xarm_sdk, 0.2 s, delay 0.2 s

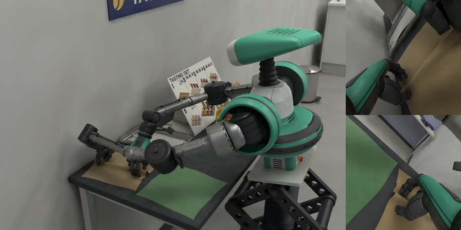R 484 219 837, 4 0 -100, 1 100 0, 32, tips 15 24 125, 24 70 125, 6 70 125, -10 40 66, -21 39 60. L 673 226 837, 31 -4 -95, 2 100 -3, 31, tips 15 -24 125, 24 -70 125, 6 -70 125, -10 -40 66, -21 -39 59. Base. Camera -283 1263 1676, 46 -78 -42, -87 -49 -3
right.set_servo_cartesian([483.7, 219.2, 836.5, -179.8, 2.6, 179.4])
right.set_gripper_position(281)
right.move_thumb(15.1, 23.5, 124.6)
right.move_index(23.5, 70.0, 125.4)
right.move_middle(6.2, 70.4, 125.3)
right.move_ring(-9.9, 40.4, 66.3)
right.move_little(-21.2, 38.8, 59.9)
left.set_servo_cartesian([672.7, 225.6, 836.8, -178.0, 18.1, 179.7])
left.set_gripper_position(277)
left.move_thumb(15.2, -23.7, 124.8)
left.move_index(23.6, -69.5, 125.2)
left.move_middle(6.1, -70.3, 124.9)
left.move_ring(-9.8, -40.4, 66.0)
left.move_little(-21.2, -39.0, 59.4)
base.move(0.0, 0.0, 0.0)

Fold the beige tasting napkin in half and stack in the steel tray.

right.set_servo_cartesian([483.7, 220.8, 836.0, -179.8, 2.6, 179.4])
right.set_gripper_position(283)
right.move_thumb(15.2, 23.3, 124.8)
right.move_index(23.5, 70.1, 125.7)
right.move_middle(6.2, 70.6, 125.5)
right.move_ring(-9.9, 40.3, 66.6)
right.move_little(-21.0, 39.3, 59.7)
left.set_servo_cartesian([672.8, 225.4, 835.0, -177.9, 18.1, 179.7])
left.set_gripper_position(280)
left.move_thumb(15.3, -23.7, 124.9)
left.move_index(24.4, -71.3, 126.0)
left.move_middle(6.1, -70.4, 124.8)
left.move_ring(-9.8, -40.5, 66.6)
left.move_little(-20.6, -39.0, 58.6)
base.move(0.1, 0.0, 0.0)
